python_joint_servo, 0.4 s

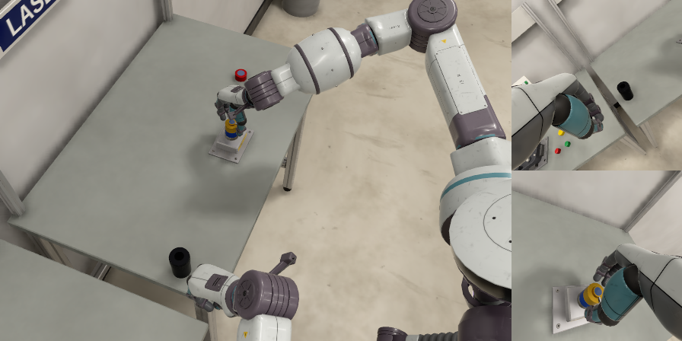R joints -24 116 42 107 61 -66 90, 751 -475 98, 0 1 -100, 76 -65 -1, 56, tips 22 19 153, 30 95 155, 5 95 155. L joints 118 53 -72 132 65 -87 64, 617 111 224, 1 -1 -100, -98 22 -1, 0, tips 21 -51 153, 30 -66 154, 6 -64 154. Torso joints 394. Camera 479 463 1243, 11 -56 -82, -97 -25 4
right.servo_j([-0.426, 2.030, 0.734, 1.867, 1.067, -1.160, 1.579])
right.gripper.move(0.056)
right.move_thumb(0.022, 0.019, 0.153)
right.move_index(0.030, 0.095, 0.155)
right.move_middle(0.005, 0.095, 0.155)
left.servo_j([2.054, 0.928, -1.256, 2.302, 1.143, -1.511, 1.116])
left.gripper.move(0.000)
left.move_thumb(0.021, -0.051, 0.153)
left.move_index(0.030, -0.066, 0.154)
left.move_middle(0.006, -0.064, 0.154)
torso.move(0.394)

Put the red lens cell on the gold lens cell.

right.servo_j([-0.405, 2.039, 0.737, 1.867, 1.087, -1.196, 1.586])
right.move_index(0.030, 0.096, 0.155)
right.move_middle(0.005, 0.096, 0.155)
left.servo_j([2.054, 0.930, -1.255, 2.303, 1.143, -1.510, 1.116])
left.move_thumb(0.021, -0.053, 0.153)
left.move_index(0.030, -0.064, 0.154)
